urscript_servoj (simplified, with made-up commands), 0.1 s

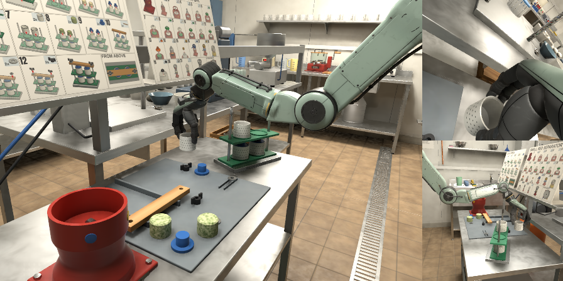R joints 22 30 75 -19 -72 16, 700 -306 106, -10 -12 -99, 76 -65 0, 53, tips 19 19 149, 31 91 150, 8 91 150, -14 50 70. Torso joints 680. Base. Camera 424 715 442, 17 -93 -31, -98 -19 4
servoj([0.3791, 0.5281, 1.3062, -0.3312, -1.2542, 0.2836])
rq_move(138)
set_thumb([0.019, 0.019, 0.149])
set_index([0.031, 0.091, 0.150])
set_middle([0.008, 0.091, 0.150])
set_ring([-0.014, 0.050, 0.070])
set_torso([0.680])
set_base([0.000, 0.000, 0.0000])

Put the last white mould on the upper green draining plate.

servoj([0.4576, 0.4970, 1.4278, -0.2810, -1.3244, 0.1798])
rq_move(170)
set_thumb([0.020, 0.033, 0.147])
set_index([0.031, 0.084, 0.149])
set_middle([0.008, 0.084, 0.148])
set_ring([-0.014, 0.051, 0.068])
